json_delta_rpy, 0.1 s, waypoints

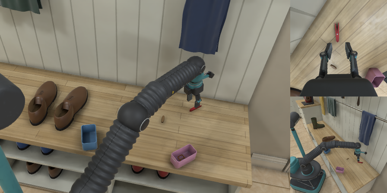R 763 206 73, 17 0 -99, 3 -100 0, 39. Camera -8 -450 1072, 42 57 -71, 83 -56 5

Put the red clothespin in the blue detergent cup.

{"arm": {"position": {"x": 9.7, "y": 6.0, "z": -13.6}, "rotation": {"roll": 0.2, "pitch": -0.6, "yaw": -1.1}}}
